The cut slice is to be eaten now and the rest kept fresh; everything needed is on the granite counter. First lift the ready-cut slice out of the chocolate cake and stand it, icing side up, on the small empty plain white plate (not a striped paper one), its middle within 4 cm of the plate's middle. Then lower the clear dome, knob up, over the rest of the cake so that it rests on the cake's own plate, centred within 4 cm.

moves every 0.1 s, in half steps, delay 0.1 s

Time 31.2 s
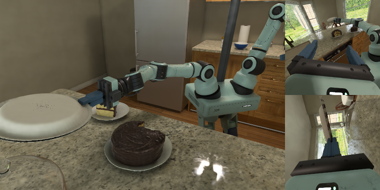C524 R451569389432501427499600503004e524581498 L676557484409507459464540584094e704516568

R484526469494500496500
hold
hold
hold
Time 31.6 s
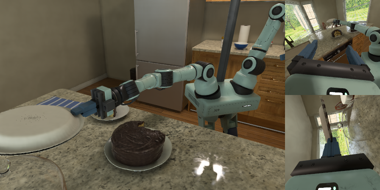C524 R449572385432501427501600500004e528584491 L676557484409507459465540584094e704516568

hold
hold
hold
R502498498
R502498498
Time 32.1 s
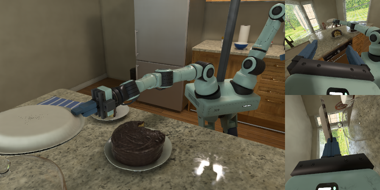C524 R449572385432501427500600500004e528583491 L676557484409507459465540584094e704516568

hold
hold
hold
R498510496
R494524492502500498500
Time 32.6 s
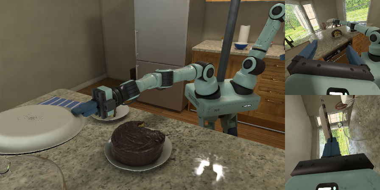C524 R449572385432500427500600500004e529583490 L676557484409507459465540584094e704516568

R491536490504500496500
R491538490506500496500
R494538492506500496500
R496534496506500494500e529502470
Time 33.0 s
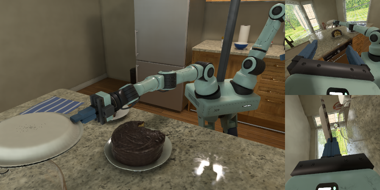C524 R448579383432504426503600503004e533585485 L676557484409507459465540584094e704516568

R498532498508500492500e521502479
R500528500510500491500e515500485
R502530502510500491500e510500491
R502528502510500491500e506500494
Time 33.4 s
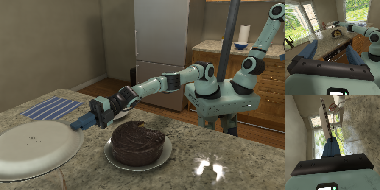C524 R448584383433512427508599508005e536585482 L676557484409507459465540584094e704516568

R500520504
hold
hold
hold
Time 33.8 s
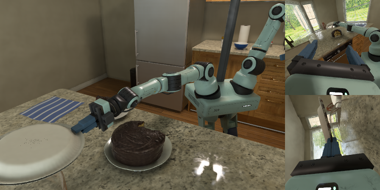C524 R448586383433514427509599510005e537585481 L676557484409507459465540584094e704516568

R502504502
hold
hold
R502500506506498496500
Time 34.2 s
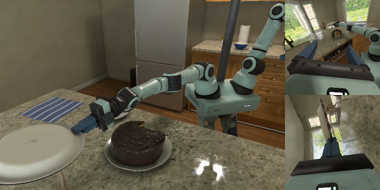C524 R448587383433514427509599510005e537585481 L676557484409507459465540584094e704516568

R505502514508498494500
R507504520510496491500
R509508526510494491500
R507506528510494491500
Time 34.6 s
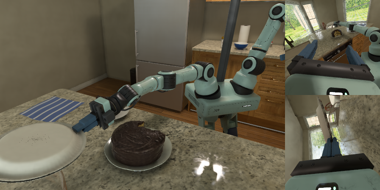C524 R449587385436518426512598514006e529585490 L676557484409507459465540584094e704516568

R503502528510492491500
R501500526508492494500e476480537
R499500524508492494500e482482533
R499500522508492496500
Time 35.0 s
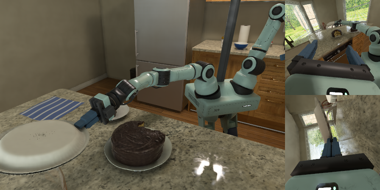C524 R449586389440522423514597517007e524582497 L676557484409507459465540584094e704516568

R499498524508492494500
R499498522508492494500
R497498522508494496500
R497500522508494496500
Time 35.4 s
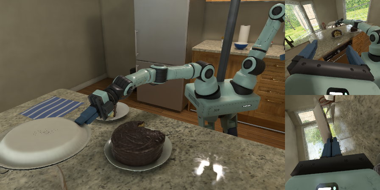C524 R448586393444526421515597521007e522581502 L676557484409507459465540584094e704516568

R495498522508494496500
R495500522508494496500
R497500518506494496500
R499500512
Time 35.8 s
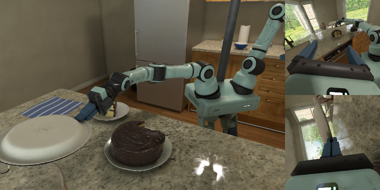C524 R448585397448529420516596524008e520581505 L676557484409507459465540584094e704516568

R498502506
R500502502
hold
hold
hold
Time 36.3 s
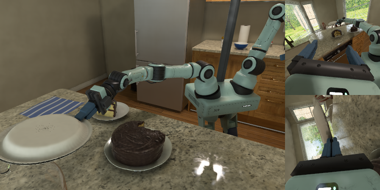C524 R447585398449529419516596525008e520581506 L676557484409507459465540584094e704516568

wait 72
R506490504500502500500
R514476505498502502500
R518466509496504504500
R521466511496502504500
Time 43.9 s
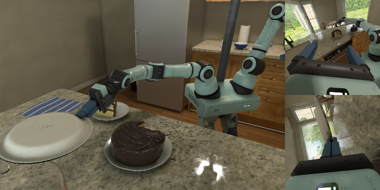C524 R449581398447527419514596522006e519578509 L676557484409507459465540584094e704516568

R523470513494502502500
R523472513494502502500
R521486515498504500500
R517500517500504500500
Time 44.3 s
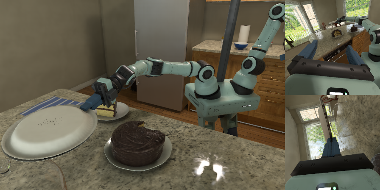C524 R453577401445523420513597519005e517575515 L676557484409507459465540584094e704516568

R511510513
R506518506
R500522498
R498522494
